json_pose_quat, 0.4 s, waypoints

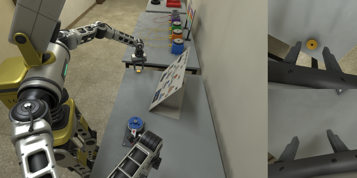R 380 -322 133, 0 0 -100, 64 77 0, 70. L 504 447 42, 0 0 -100, -100 -1 0, 54. Base. Camera 293 -525 786, 12 70 -70, 98 -18 0
{"right": {"position": [0.380, -0.322, 0.133], "rotation": [0.001, 0.341, 0.940, 0.000], "gripper": 0.070}, "left": {"position": [0.504, 0.447, 0.042], "rotation": [0.000, 0.710, -0.704, -0.002], "gripper": 0.054}, "base": [0.000, 0.000, 0.000]}

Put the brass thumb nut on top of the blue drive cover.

{"left": {"position": [0.505, 0.447, 0.015], "rotation": [-0.001, 0.725, -0.689, 0.001]}}
